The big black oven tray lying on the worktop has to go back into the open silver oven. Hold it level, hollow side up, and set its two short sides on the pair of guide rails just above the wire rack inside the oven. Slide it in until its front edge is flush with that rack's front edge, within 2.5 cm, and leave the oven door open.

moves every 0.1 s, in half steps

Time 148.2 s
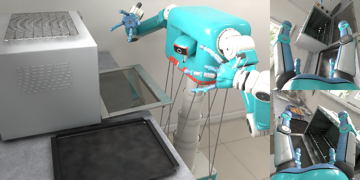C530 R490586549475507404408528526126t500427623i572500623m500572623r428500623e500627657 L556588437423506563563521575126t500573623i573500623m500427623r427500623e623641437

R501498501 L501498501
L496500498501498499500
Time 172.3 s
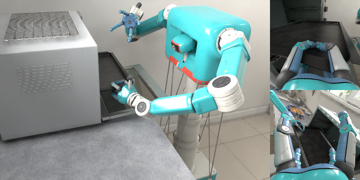C530 R490586549475507404408529526126t500427623i572500623m500572623r428500623e500627657 L480631486438495578557429541002t500508622i509500622m500493623r493500623e574600422

L450498479i466493469r540495454
L463500485i466493469r540495454
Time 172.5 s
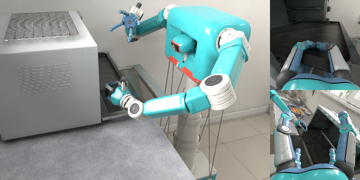C530 R490586549475507404408529526126t500427623i572500623m500572623r428500623e500627657 L474632484438495579557429540002t500508622i509500622m500493623r493500623e569601424

L477500488i466493469r540495454
L490502492i466493470r540495454e488496508
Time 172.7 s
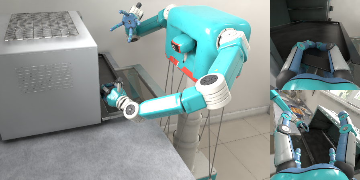C530 R490586549475507404408529526126t500427623i572500623m500572623r428500623e500627657 L471633483438495578557429541002t500508622i509500622m500493623r493500623e567601426

L500498496i466493470m500534467r540495454e494494504
Lt500479485i466493470r540495454e499502502
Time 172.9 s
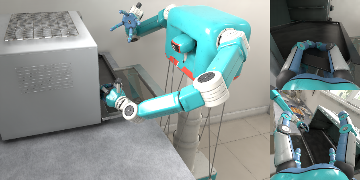C530 R490586549475507404408529526126t500427623i572500623m500572623r428500623e500627657 L471633483438495578557429541002t500508622i509500622m500493623r493500623e565599426

Li466493470r540495454e505508498
Li466493470r540495454e507510499
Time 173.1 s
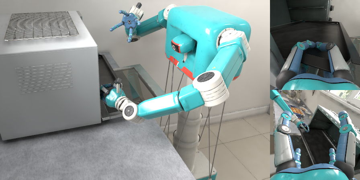C530 R490586549475507404408529526126t500427623i572500623m500572623r428500623e500627657 L470633483438495578558429541002t500508622i509500622m500493623r493500623e565599426

Li466493470r540495454e507510499
L503496497505500504500i466493470r540495454e509510499
Li466493470r540495454e509512499
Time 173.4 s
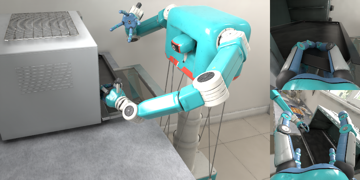C530 R490586549475507404408529526126t500427623i572500623m500572623r428500623e500627657 L470633483438495578558429541002t500508622i509500622m500493623r493500623e565599426

L503498497501500498500t500488493i478496485m500522484r528496477
Lt500499500i498499499m500502499r503499499
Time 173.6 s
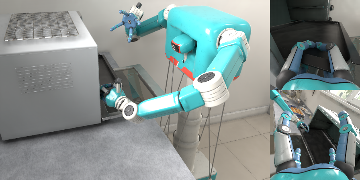C530 R490586549475507404408529526126t500427623i572500623m500572623r428500623e500627657 L470633483438496579557429541002t500508622i509500622m500493623r493500623e565599426

Lt500501500i501500500m500499500r499500500
Lt500503500i503500500m500497500r497500500
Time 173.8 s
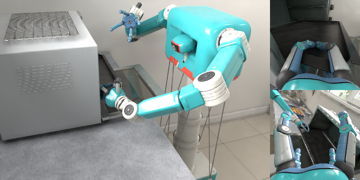C530 R490586549475507404408528526126t500427623i572500623m500572623r428500623e500627657 L470633483438496579557429541005t500510623i510500623m500491623r491500623e565599426

hold
hold
